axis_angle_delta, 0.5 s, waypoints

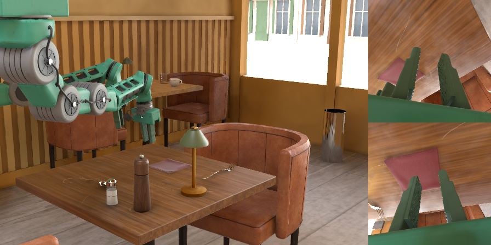R 636 11 857, 16 0 -99, -5 100 -1, 28. L 616 169 895, 16 0 -99, 83 54 13, 28. Base. Camera -609 -1350 1351, 71 67 -22, 69 -73 0

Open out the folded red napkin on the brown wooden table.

right position: 0.6 -0.3 -6.7; rotation: 0.13 0.58 -0.80 1.2
left position: 0.0 0.0 -5.7
base: 0.0 0.0 0.0
